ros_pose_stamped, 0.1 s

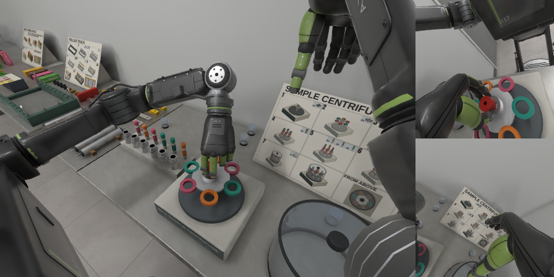R 520 -212 422, 0 0 -100, 100 0 0, 96, tips 15 -12 123, 21 106 124, 4 106 125, -13 107 122, -28 104 102. L 427 -68 172, 0 0 -100, 82 58 0, 23, tips 15 -26 124, 25 -65 126, 6 -64 124, -10 -43 56, -22 -42 51. Base. Camera 164 -307 550, 57 54 -62, 67 -74 -3
right_pose: {position: {x: 0.5200, y: -0.2122, z: 0.4218}, orientation: {x: -0.707, y: -0.707, z: 0.000, w: 0.001}}
right_gripper: {position: 0.0960}
right_thumb: {thumb_x: 0.0149, thumb_y: -0.0119, thumb_z: 0.1231}
right_index: {index_x: 0.0211, index_y: 0.1056, index_z: 0.1242}
right_middle: {middle_x: 0.0039, middle_y: 0.1062, middle_z: 0.1253}
right_ring: {ring_x: -0.0126, ring_y: 0.1067, ring_z: 0.1216}
right_little: {little_x: -0.0282, little_y: 0.1044, little_z: 0.1022}
left_pose: {position: {x: 0.4267, y: -0.0682, z: 0.1716}, orientation: {x: 0.461, y: 0.888, z: -0.002, w: 0.000}}
left_gripper: {position: 0.0233}
left_thumb: {thumb_x: 0.0153, thumb_y: -0.0261, thumb_z: 0.1240}
left_index: {index_x: 0.0252, index_y: -0.0650, index_z: 0.1257}
left_middle: {middle_x: 0.0056, middle_y: -0.0639, middle_z: 0.1245}
left_ring: {ring_x: -0.0098, ring_y: -0.0431, ring_z: 0.0557}
left_little: {little_x: -0.0218, little_y: -0.0416, little_z: 0.0508}
base: {forward: 0.0000, left: 0.0000, turn_left: 0.000}

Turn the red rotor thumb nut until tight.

right_pose: {position: {x: 0.5204, y: -0.2124, z: 0.4215}, orientation: {x: -0.707, y: -0.707, z: 0.001, w: 0.000}}
left_pose: {position: {x: 0.4264, y: -0.0673, z: 0.1720}, orientation: {x: 0.456, y: 0.890, z: -0.001, w: -0.001}}
left_gripper: {position: 0.0087}
left_thumb: {thumb_x: 0.0158, thumb_y: -0.0336, thumb_z: 0.1220}
left_index: {index_x: 0.0242, index_y: -0.0595, index_z: 0.1242}
left_middle: {middle_x: 0.0056, middle_y: -0.0604, middle_z: 0.1235}
left_ring: {ring_x: -0.0099, ring_y: -0.0434, ring_z: 0.0556}
left_little: {little_x: -0.0210, little_y: -0.0408, little_z: 0.0515}
base: {forward: 0.0000, left: 0.0001, turn_left: 0.000}
